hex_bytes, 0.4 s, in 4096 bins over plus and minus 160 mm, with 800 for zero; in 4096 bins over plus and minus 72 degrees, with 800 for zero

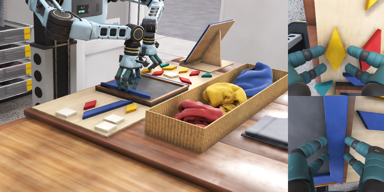R -40 543 1613, -7 99 -10, -59 -12 -80, 29, tips 19 -22 130, 19 23 130, -19 23 130, -19 -22 131. L 44 575 1983, 0 100 0, 84 0 -55, 33, tips 19 24 109, 19 -25 109, -19 -24 109, -19 24 109. Base. Camera 594, 2 34 94, 100 -5 0

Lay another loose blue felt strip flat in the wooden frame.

7F27F78577E67F3800E03800800800800800800800800800800800800802800852800800800B4D800800800800800800800800800800800800800800800
